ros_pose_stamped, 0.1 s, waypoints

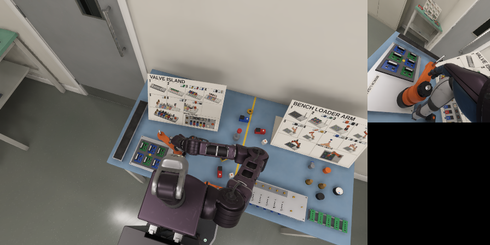R 320 94 964, 0 0 -100, 44 90 0, 81, tips 13 -9 104, 20 87 105, 6 87 106, -9 35 52, -18 33 47. Base. Camera -8 -71 2076, 39 14 -91, 28 -96 -3
pose: {position: {x: 0.3199, y: 0.0939, z: 0.9639}, orientation: {x: 0.223, y: 0.975, z: 0.002, w: 0.001}}
gripper: {position: 0.0806}
thumb: {thumb_x: 0.0127, thumb_y: -0.0085, thumb_z: 0.1036}
index: {index_x: 0.0200, index_y: 0.0869, index_z: 0.1047}
middle: {middle_x: 0.0057, middle_y: 0.0868, middle_z: 0.1061}
ring: {ring_x: -0.0088, ring_y: 0.0345, ring_z: 0.0522}
little: {little_x: -0.0181, little_y: 0.0330, little_z: 0.0470}
base: {forward: 0.0000, left: 0.0000, turn_left: 0.000}

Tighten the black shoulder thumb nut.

pose: {position: {x: 0.3202, y: 0.0940, z: 0.9639}, orientation: {x: 0.220, y: 0.976, z: 0.001, w: 0.002}}
thumb: {thumb_x: 0.0128, thumb_y: -0.0108, thumb_z: 0.1033}
index: {index_x: 0.0201, index_y: 0.0889, index_z: 0.1045}
middle: {middle_x: 0.0057, middle_y: 0.0896, middle_z: 0.1055}
ring: {ring_x: -0.0088, ring_y: 0.0347, ring_z: 0.0544}
little: {little_x: -0.0181, little_y: 0.0330, little_z: 0.0480}
